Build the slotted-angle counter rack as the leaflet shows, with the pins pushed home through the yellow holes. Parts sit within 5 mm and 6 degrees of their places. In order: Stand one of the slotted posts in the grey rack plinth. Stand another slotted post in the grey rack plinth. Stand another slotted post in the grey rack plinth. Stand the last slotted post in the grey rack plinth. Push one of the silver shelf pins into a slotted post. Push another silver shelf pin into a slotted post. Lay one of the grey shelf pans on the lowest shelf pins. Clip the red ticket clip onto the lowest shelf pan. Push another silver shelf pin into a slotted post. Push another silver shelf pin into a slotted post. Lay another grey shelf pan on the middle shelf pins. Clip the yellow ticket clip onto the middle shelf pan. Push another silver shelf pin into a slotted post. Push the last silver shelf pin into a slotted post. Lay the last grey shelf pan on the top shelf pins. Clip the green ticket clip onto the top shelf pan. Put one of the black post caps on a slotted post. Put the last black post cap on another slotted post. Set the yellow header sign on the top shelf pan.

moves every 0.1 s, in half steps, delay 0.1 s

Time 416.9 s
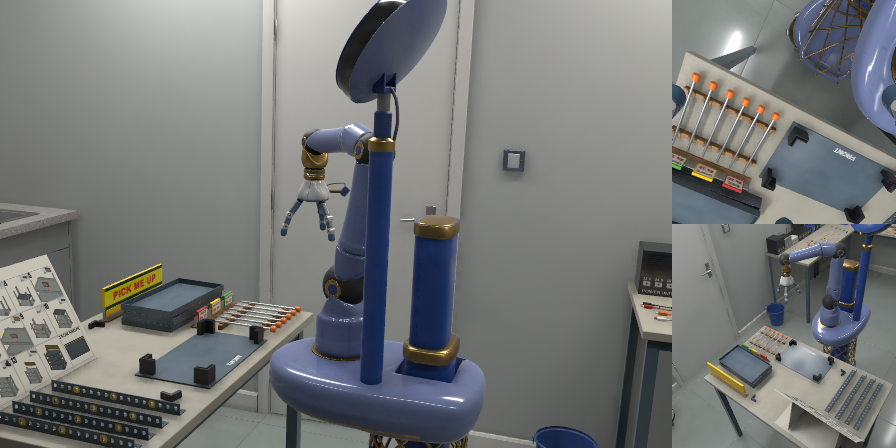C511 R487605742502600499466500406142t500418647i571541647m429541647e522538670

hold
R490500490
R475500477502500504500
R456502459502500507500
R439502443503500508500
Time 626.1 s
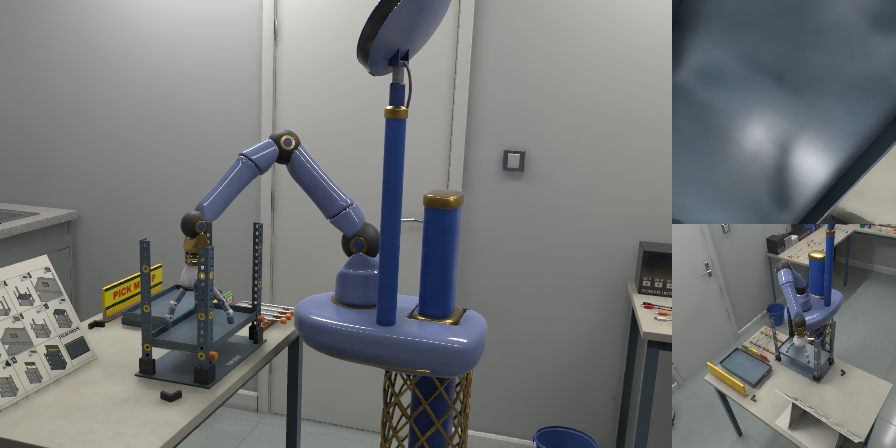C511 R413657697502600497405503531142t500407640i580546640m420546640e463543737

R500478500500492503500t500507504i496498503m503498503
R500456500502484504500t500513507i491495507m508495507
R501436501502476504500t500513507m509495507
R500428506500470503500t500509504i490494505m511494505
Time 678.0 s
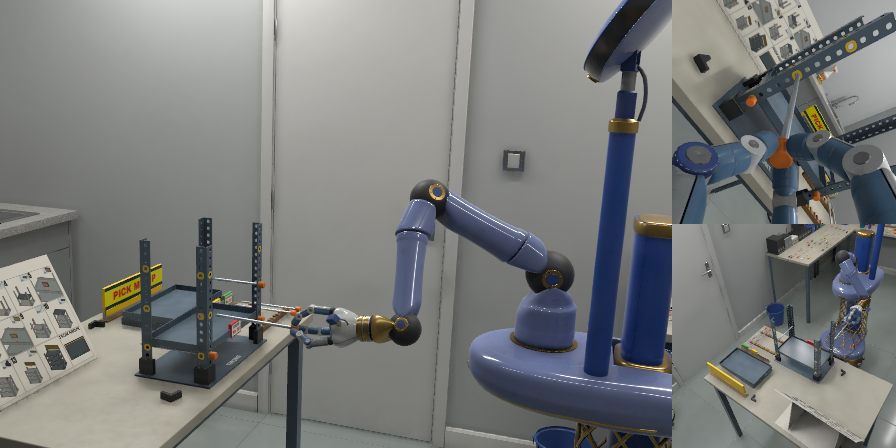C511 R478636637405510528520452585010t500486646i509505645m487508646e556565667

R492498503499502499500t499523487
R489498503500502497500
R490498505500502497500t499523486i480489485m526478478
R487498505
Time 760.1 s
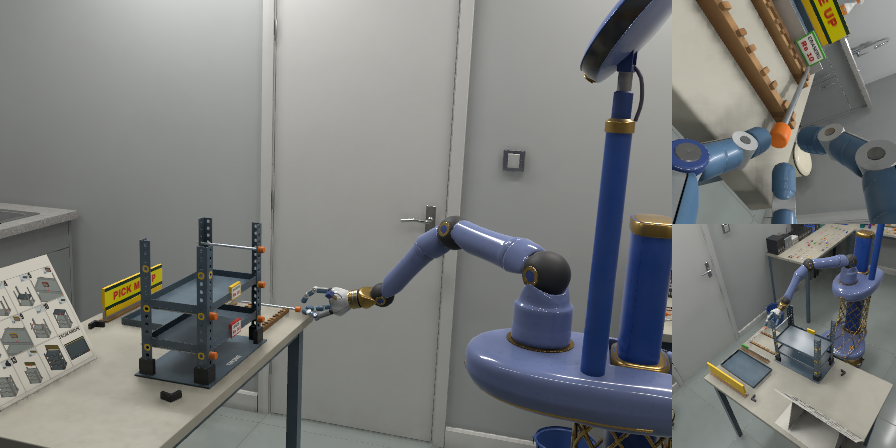C511 R477674787407525528514453587022t500481646i517510646m483509647e583601733

R480506506
R483504506
R487504505
hold
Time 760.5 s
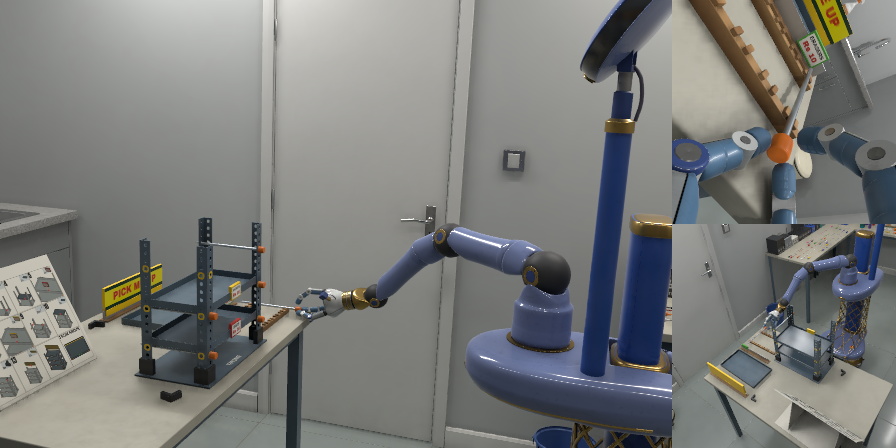C511 R473675788407525528514453587022t500481646i517510646m483509647e581605732

hold
hold
Rt500505500i496498500m504498500
hold
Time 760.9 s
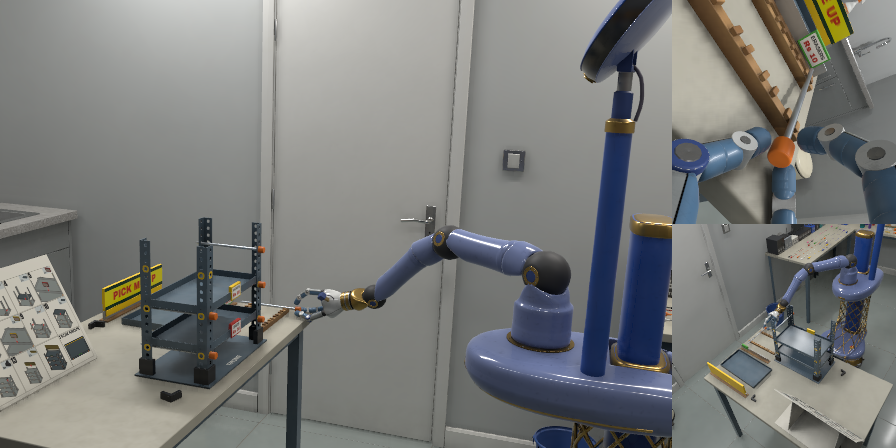C511 R472675788407525528514453587022t500481646i517510646m483509647e581605732

Ri496498500m504497500
Rt500499500i496497500m500500499
Rt500499500i496497500m500500499
Ri496497500
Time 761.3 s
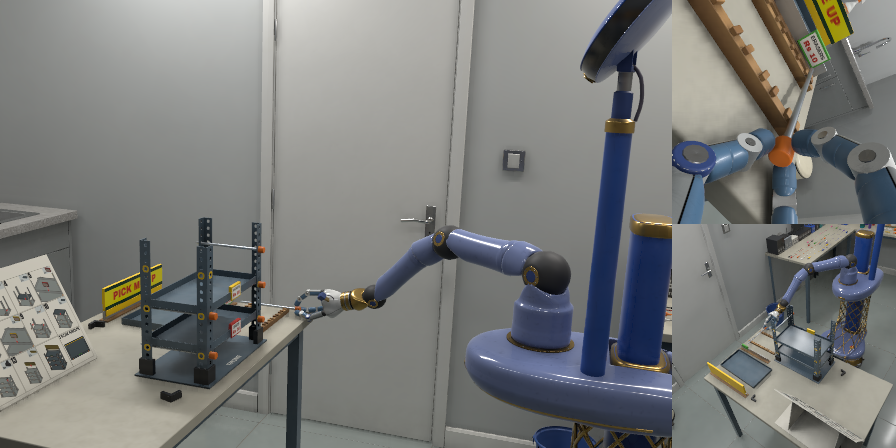C511 R472675788407525528514453587016t500483647i512507647m485509647e581605732

Rt500502499i499500499m501499499
Rt500511495i488494493m513492494
Rt500519490i479488485m522487486
Rt500522488i474485480m527484481
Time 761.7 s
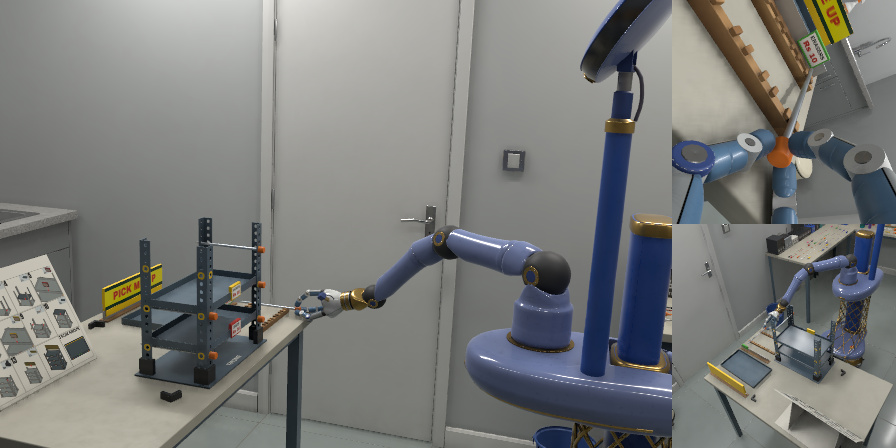C511 R472675788407525528514453587012t500485646i510506646m487508646e581605732

R500498500t500521488
R501488499500500506500i476486481
R507472496503500511500
R521450489506500514500
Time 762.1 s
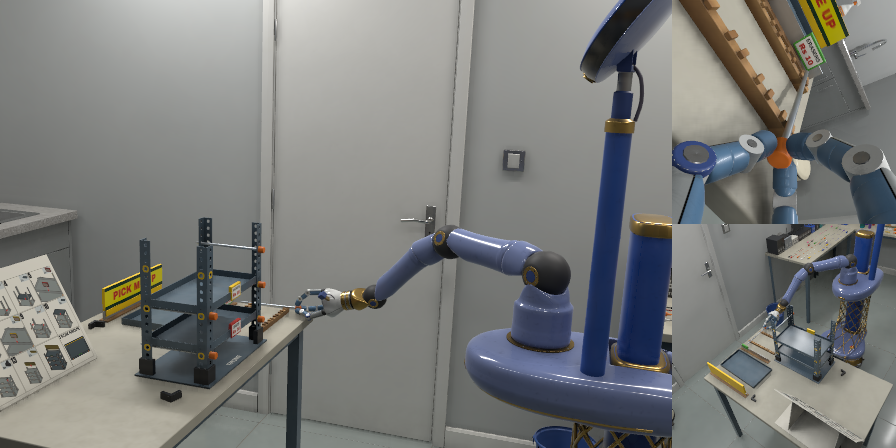C511 R473672788406521529516453587010t500486646i509505645m487508646e582604733

R533432479505498515500
R543430463503498511500t500522487i475485480m527483480
R548436449t500524485i472483476m530481476
R548442443t500527482i469482472m532480472
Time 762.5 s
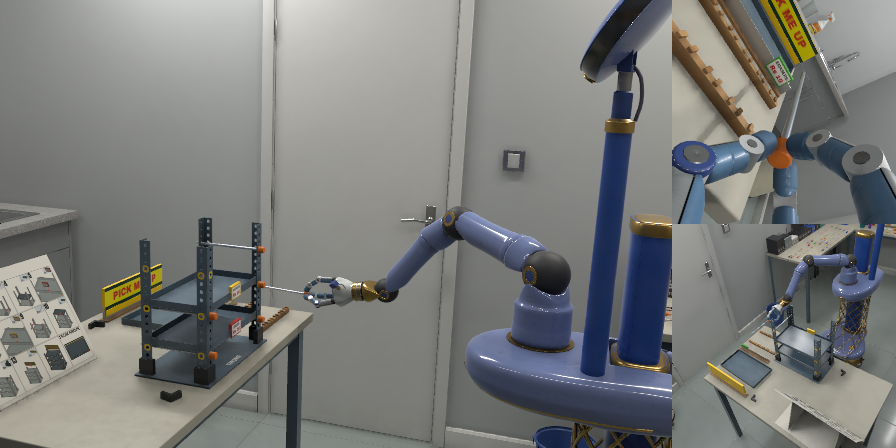C511 R480659782405513529519452585010t500486646i509505645m488508646e587592735

R549444442t500528481i468481470m534479470
R549446442
R549446442
R549446442
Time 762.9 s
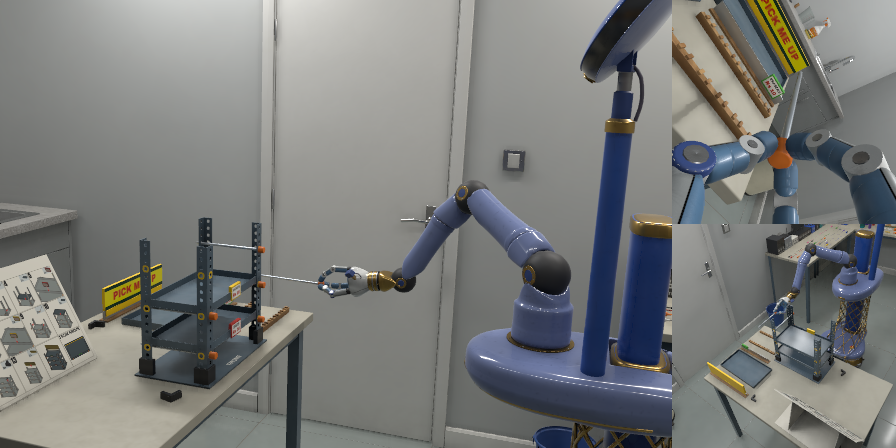C511 R492647769405513529519452585010t500486645i509505645m488509646e594573732

R548446440
R548446440
R549446442
R545446440
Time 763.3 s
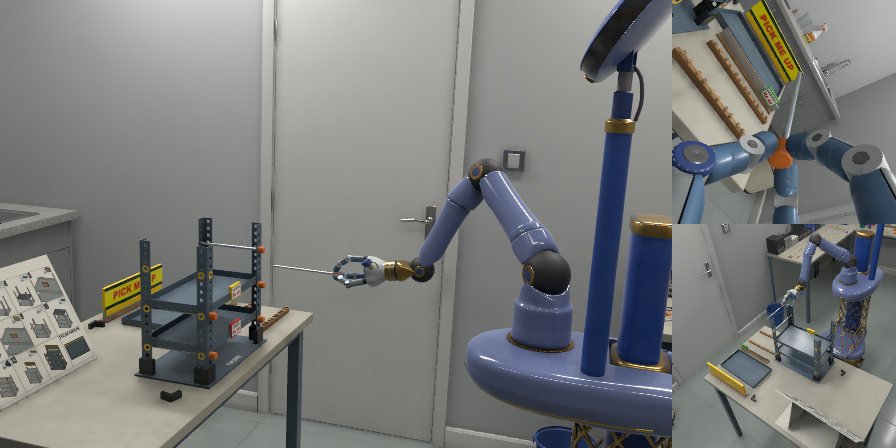C511 R503635756405513529519452585010t500486645i509505645m488509646e601557725

R540448436
R527452427i468482471m533478470
R514456420500500503500
R504460416
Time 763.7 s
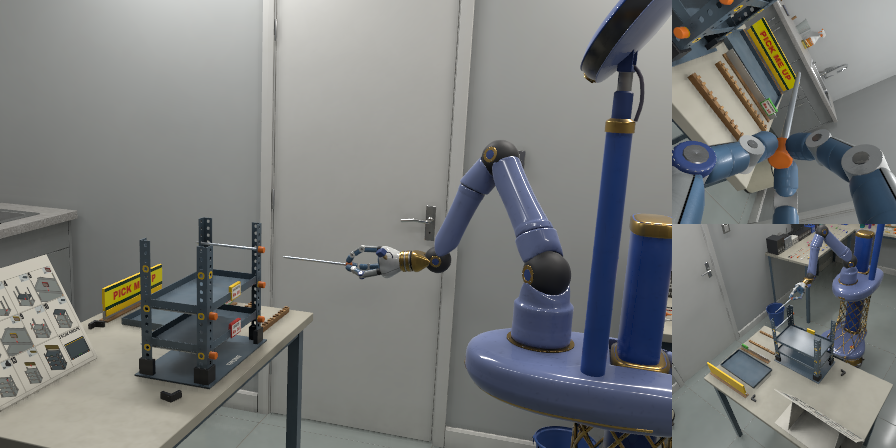C511 R511623739405513529520452585010t500486645i509505645m488509646e607541711

R499462414
R491468413500498503500
R483478410
R476486412
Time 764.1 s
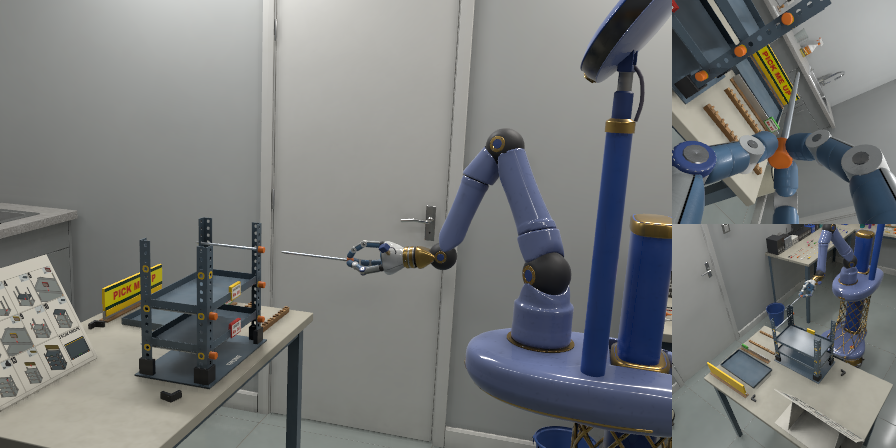C511 R510617720405512529520452585010t500486645i509505645m488509646e605534700

R472492410t500527482m533477469
R469494410
R467494412
R469494413
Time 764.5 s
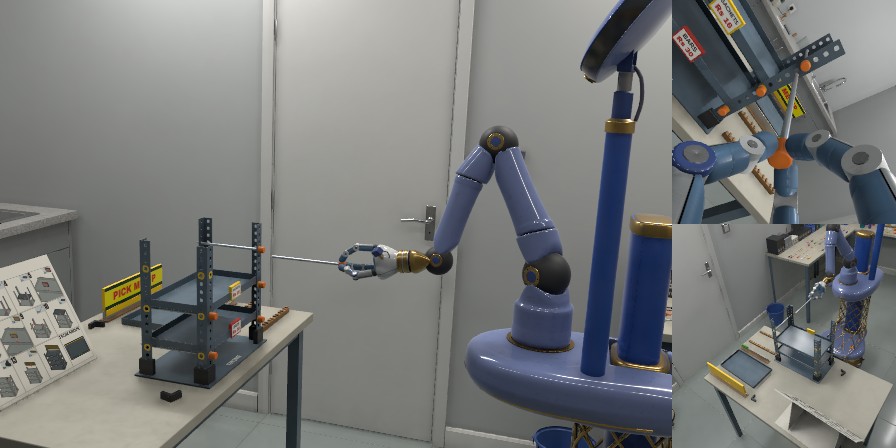C511 R504615703405511529520452585009t500486645i509505645m488509646e600533694

R469494410
R467494412
R467492415
R470492412
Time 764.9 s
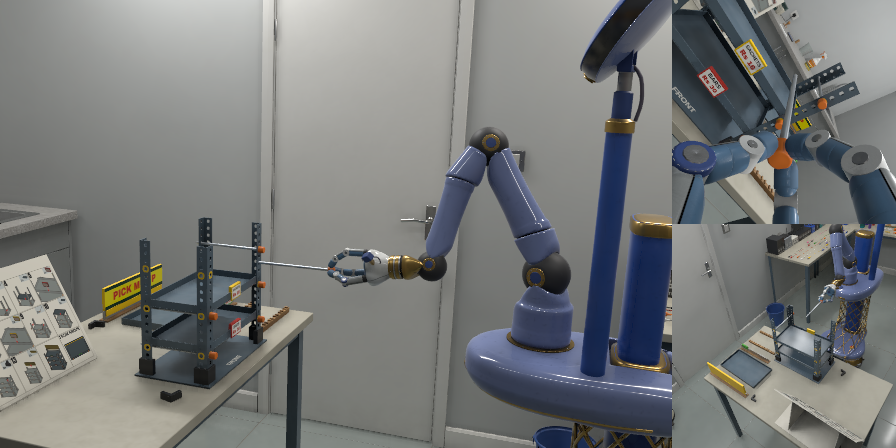C511 R496614681405511529520452585009t500486645i508505645m488509646e591534685

R472492410
R470492415
R470494415m533476468
R472494413e458520475
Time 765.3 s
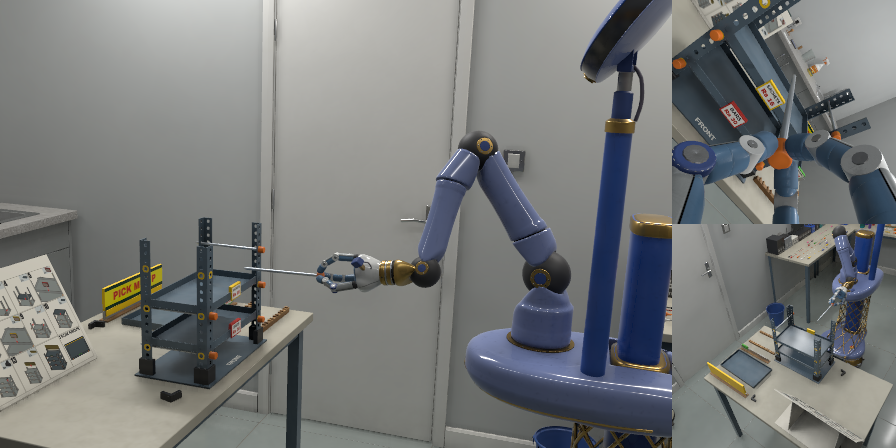C511 R491613664405512529520452585009t500486645i508505645m488509646e585536680

R470492412e457524473
R463494416501500501500e457528470
R459496424e455532469
R464498439500498503500
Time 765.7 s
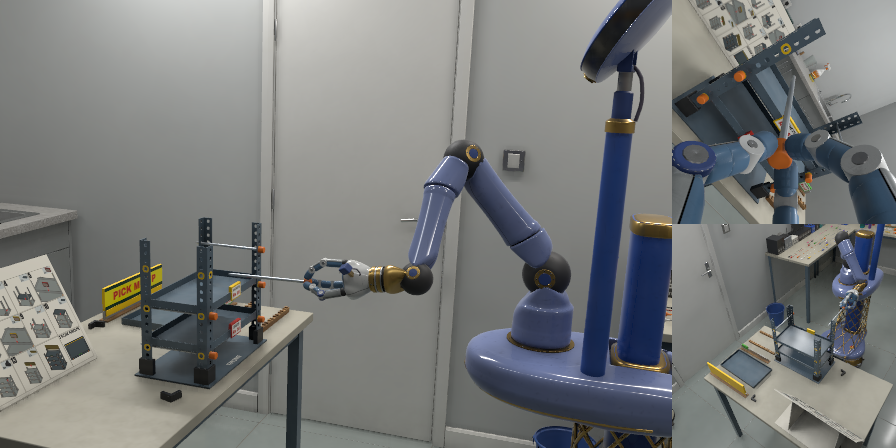C511 R483611645405511529520451585009t500486645i508505645m488509645e576541674

R473498458i469483472m532475468
R485500481500498503500
R494500495
R500498500
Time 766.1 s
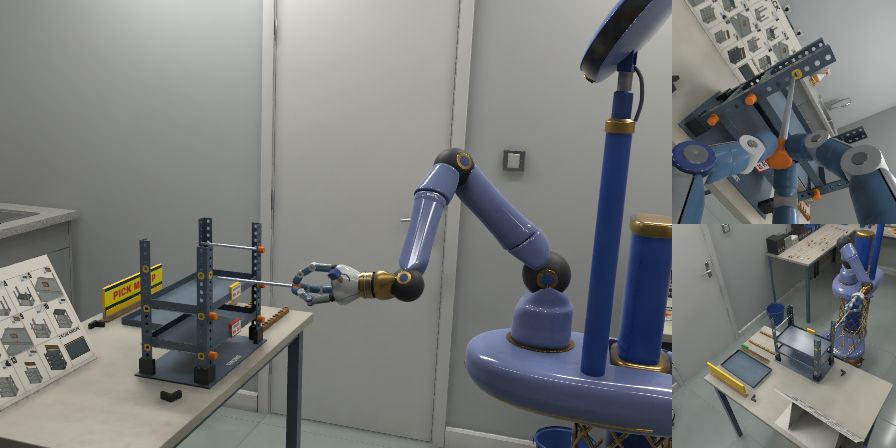C511 R478612638405510529521452585009t500486645i508505645m488509645e569546669

hold
hold
hold
R492498503501502501500
R485498505502502504500
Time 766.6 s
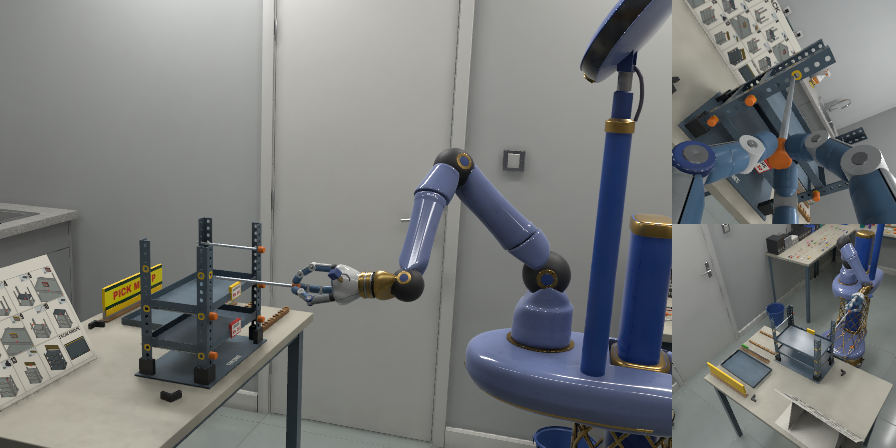C511 R478611638405510528521452585009t500486645i508505645m488509645e569546669

R489498503
hold
hold
hold
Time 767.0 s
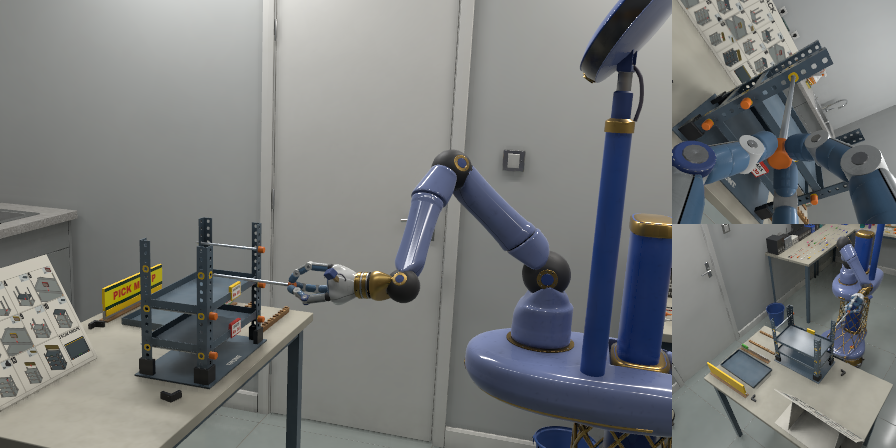C511 R476611638405508529522452585009t500486645i508505645m488509645e568547669

hold
Ri469484473m532474468
R500500500
R499502501
R494502503
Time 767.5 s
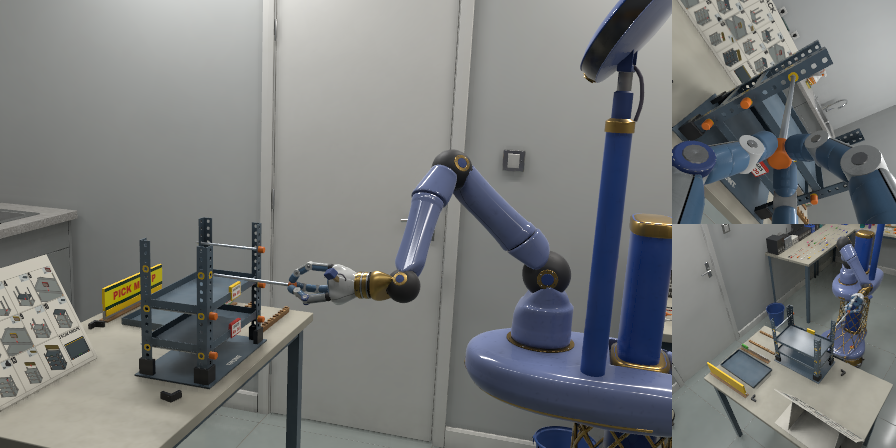C511 R476611638405508529522452585009t500486645i508505645m487508646e568547669

R492500503
R489500503
R487500505
R487498505
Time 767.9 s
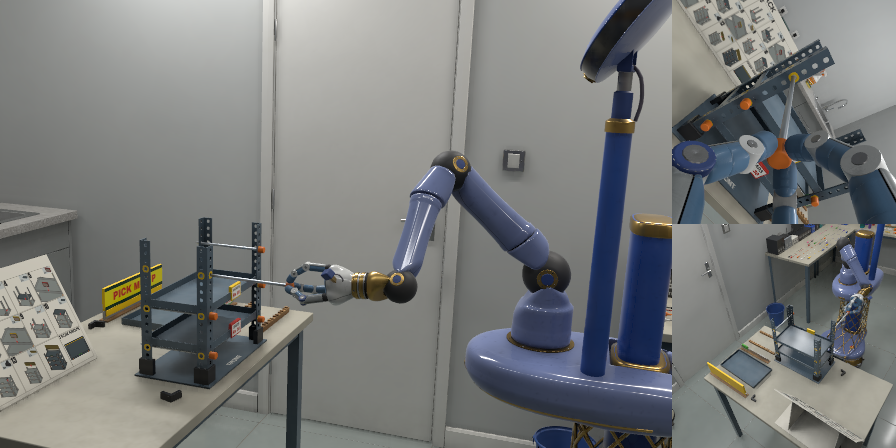C511 R474611639405508529522451585009t500486645i508505645m487508646e567548669

hold
Ri470484474m532474467
hold
hold
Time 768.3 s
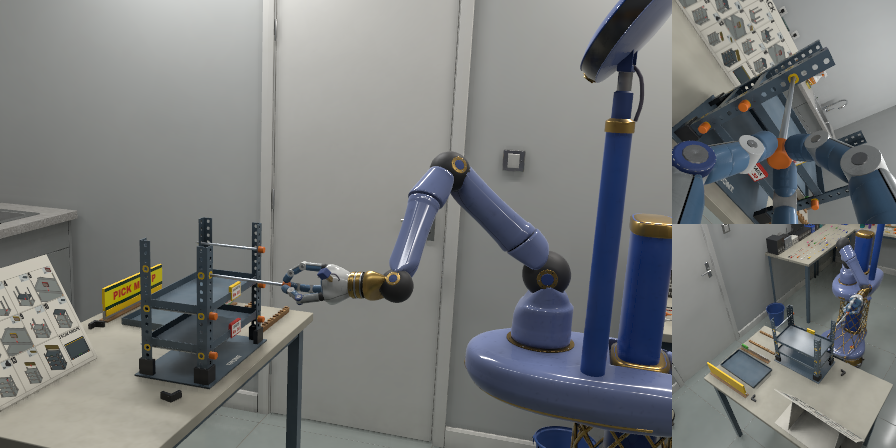C511 R473611639405508529522451585009t500486645i508505645m487508645e567548670

R487500505
R471500511
R451500517
R438500519
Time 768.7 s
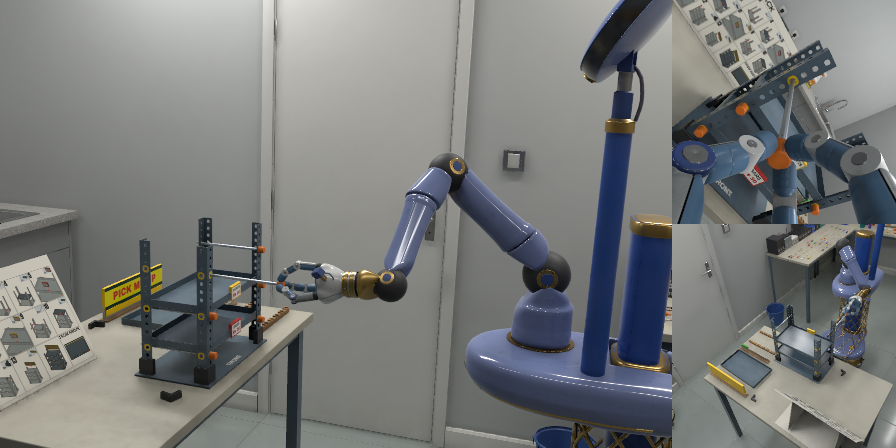C511 R468611641405508529522452585009t500486645i508505645m487508645e566549670

R434498521500500500500
R434500523
R434500523i471484475e478530512
R434498521e476532511
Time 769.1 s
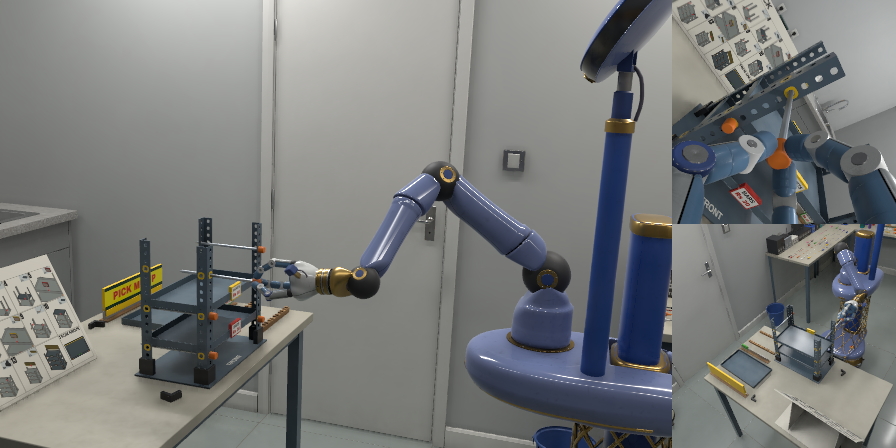C511 R452611646405508530523451584009t500486645i508505645m487508645e561556672

R433500522e478534506
R434500521
R447500516
R462498511
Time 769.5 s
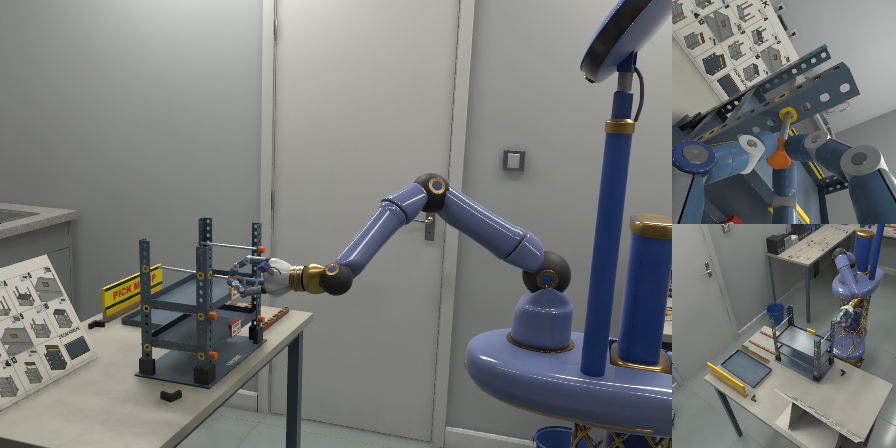C511 R439611650405508530523451584009t500486645i508505645m487508645e557562672

R480498506
hold
Rt499523487i477488483m528476474
Rt499520489i481490487m524478478
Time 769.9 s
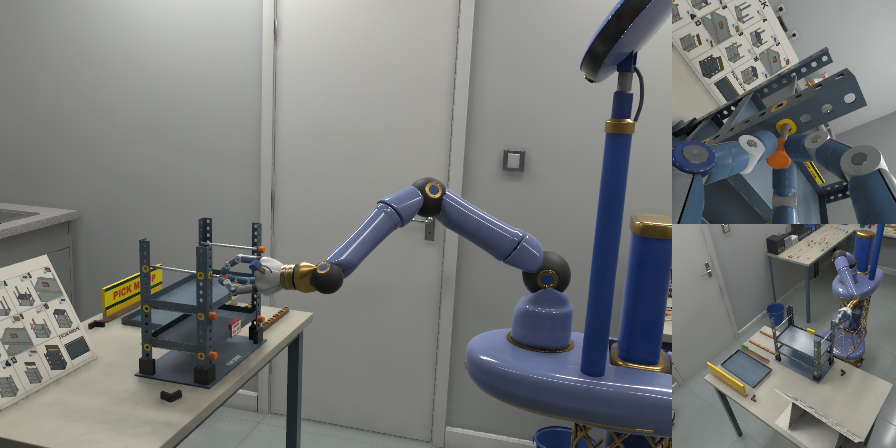C511 R435611651405508530522451585009t500486645i508505645m487508645e555564672

Rm525478477
Rt499521488m525478477
R499500501
R496500502499500499500
R492498503
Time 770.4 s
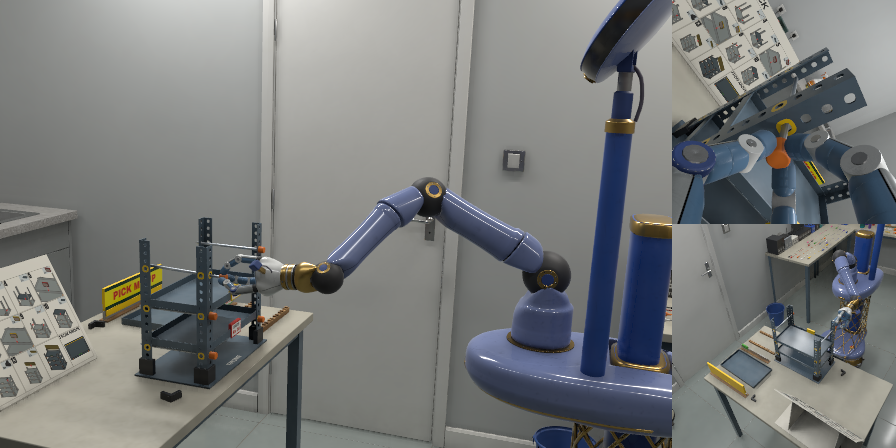C511 R435611651405508529522452585010t500485646i508505645m487507646e555564672

R487498505
R487500505
R489500503
R489498503
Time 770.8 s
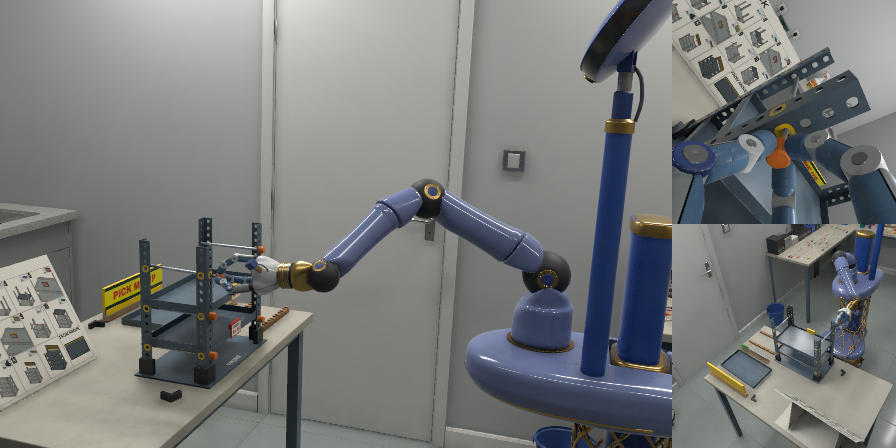C511 R432611652405509530522452585010t500485646i508505645m487507646e554566672

R489500503i482490488
R493500502
R499500501
hold
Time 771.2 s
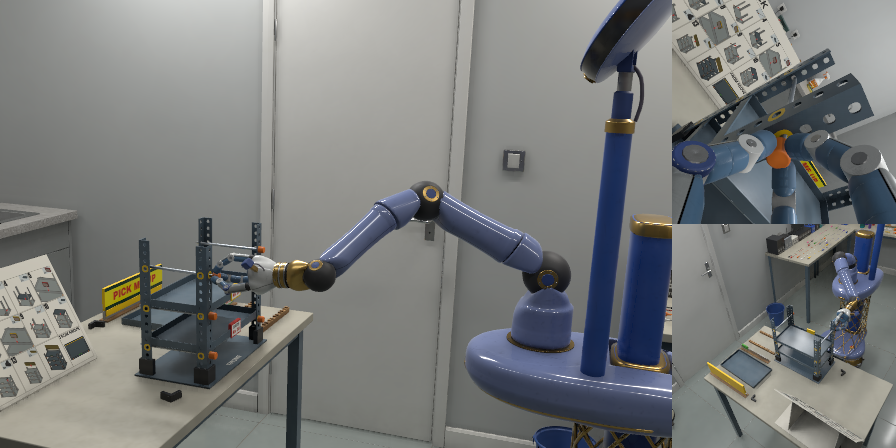C511 R431611652405509529522452585010t500485646i508505645m487507646e554567672

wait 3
Rt499522487
R499502501
hold
Rt499523486i480489486m527477474
Rt499526484i477487483m530476471
Rt499529481i474486479m532475466
R497502500t499530480i473485478m534474465
R493502502t499530480
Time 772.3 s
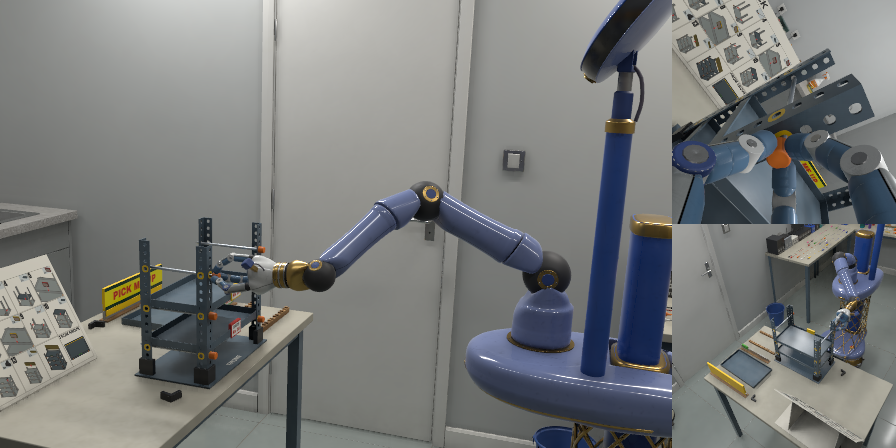C511 R430611653405508529522452585009t500485646i508504645m487507645e554567672

R490500505t499529481m533475466
R490500505
R492500503
R493500502
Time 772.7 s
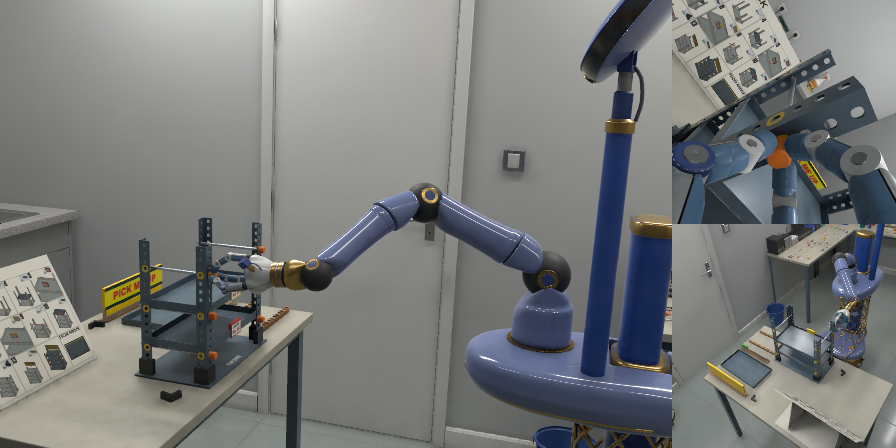C511 R429611653405509529522452585009t500485646i508504645m488508645e553568672

hold
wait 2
R500502500t500516492i485492491m519486486
Rt500501500i499500500m501500500
R501500499t500499500i501500500m499500500
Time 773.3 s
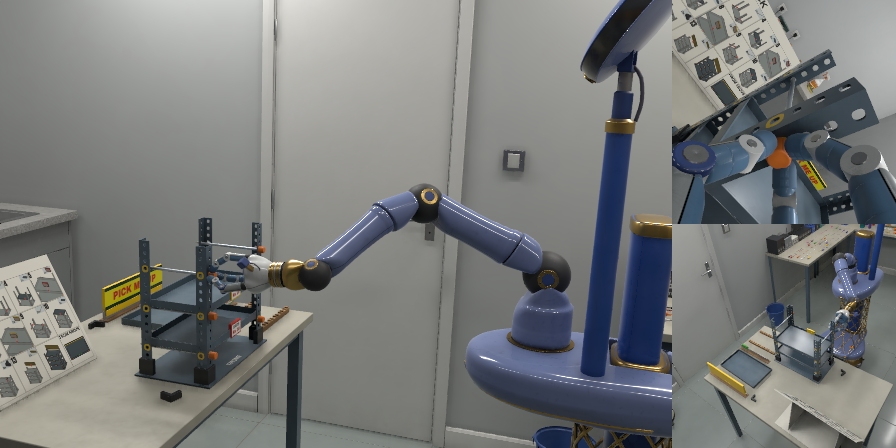C511 R428611653405509529522452585010t500485646i508505645m488508645e553568672

Rt500498500i501500500m499500500
R501500501t500498499i501500499m499500499
Rt500498499i502501499m498500499
R500500500t500491500i511507500m491503500
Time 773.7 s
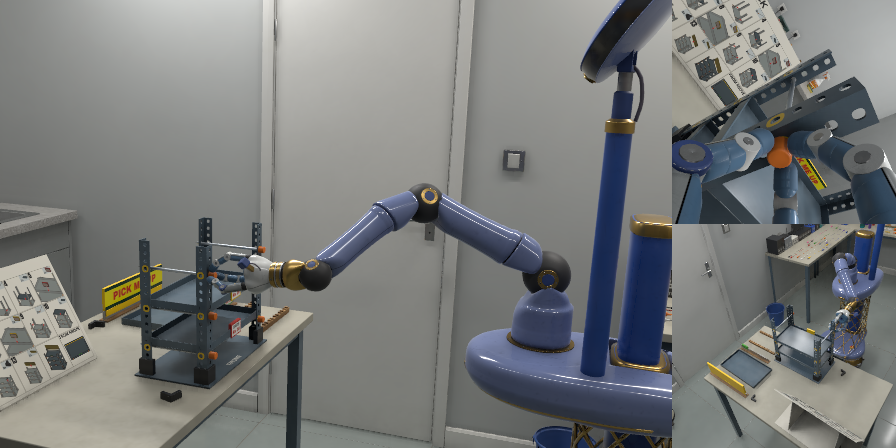C511 R429611653405509529522452585015t500482646i511506646m486510646e553568672

R501500499t500489501i515509500m490504501
R504500498t500493501i512507501m493504501
Ri506504501
R503498500i501501501
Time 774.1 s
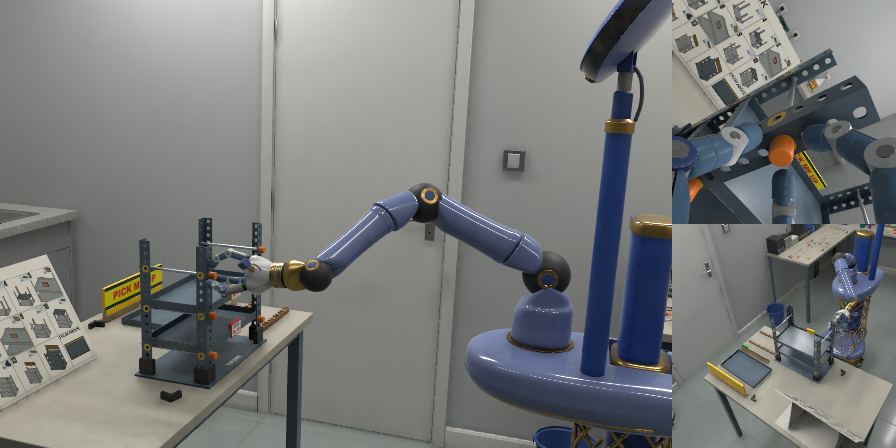C511 R429611653405509529522452585037t500473647i523513646m477513646e553568672

hold
hold
hold
R508500497
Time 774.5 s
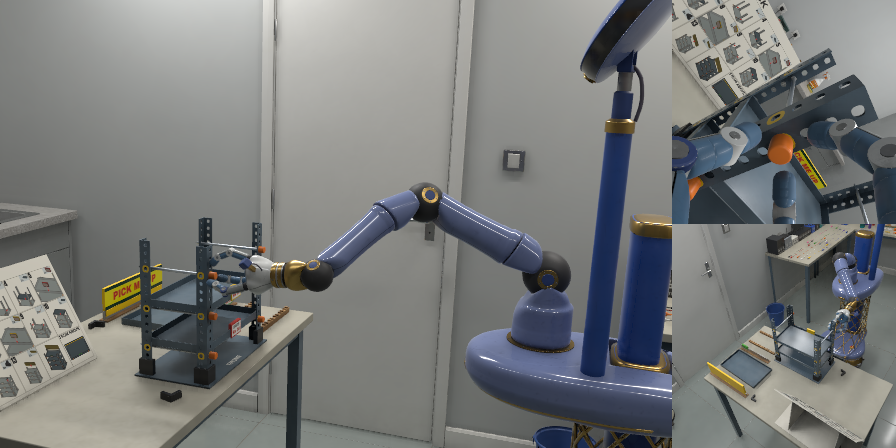C511 R429611653405509529522452585038t500473647i524514647m477514646e553568672

R520500494
R531500490
R538500489
R534498490501500499500
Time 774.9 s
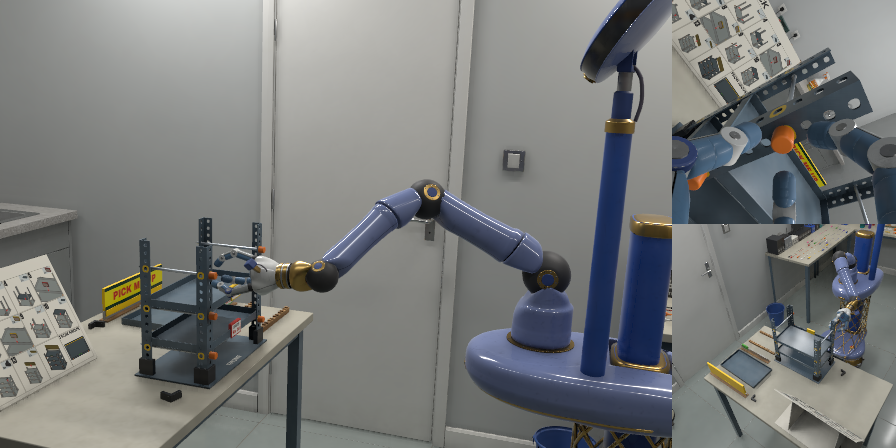C511 R434611651405508529522452585038t500473647i524514647m477514646e556564672

R525500493
hold
hold
R500500500
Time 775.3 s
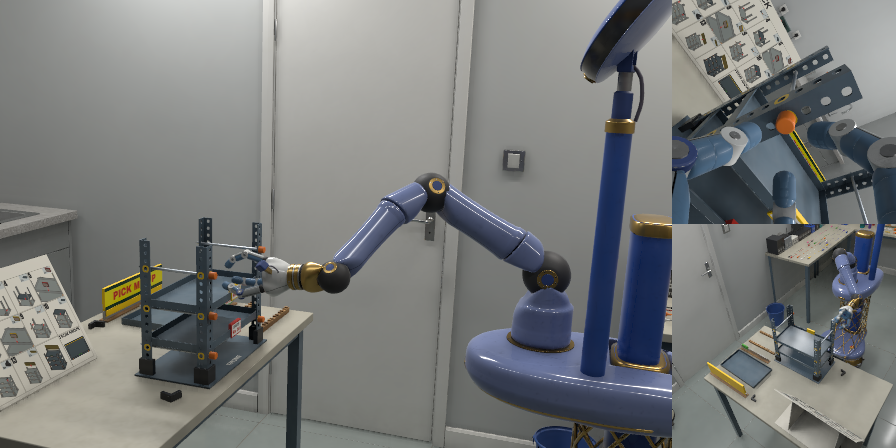C511 R439611650405509529521451585038t500473647i524514647m477514646e557562672

hold
R504498501
R517496505498500496500
R534494507495500490500
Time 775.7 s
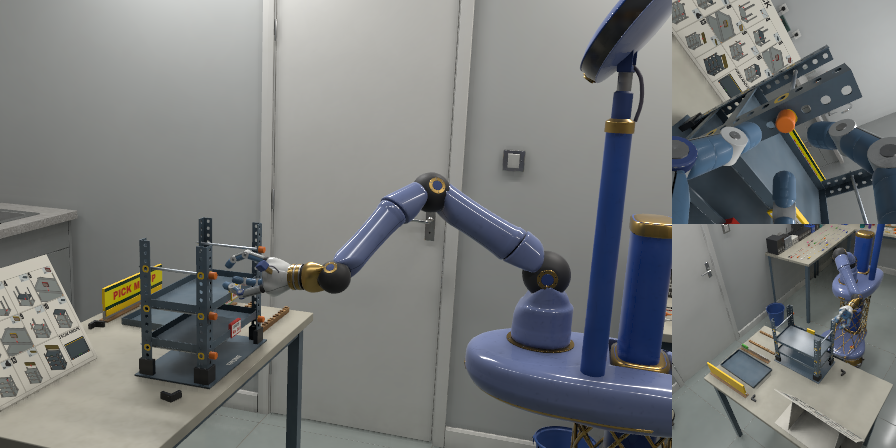C511 R440611651405510529521451585038t500473647i524514647m477514646e558560673

R556492511494500483500e539454523
R571490515494500480500
R577488517494500478500
R574488517494500478500
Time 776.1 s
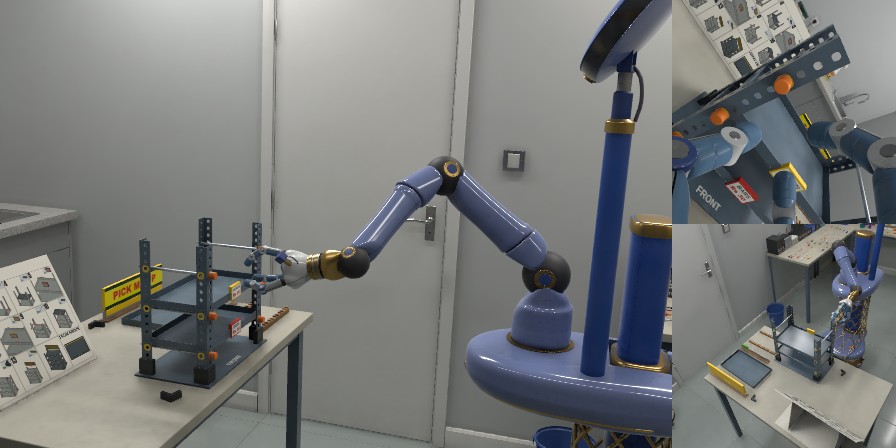C511 R453610653407522528515453587038t500473647i524514647m477514646e565552676

R560492515494500480500
R543494510494500486500
R521498506497502492500
R507498501
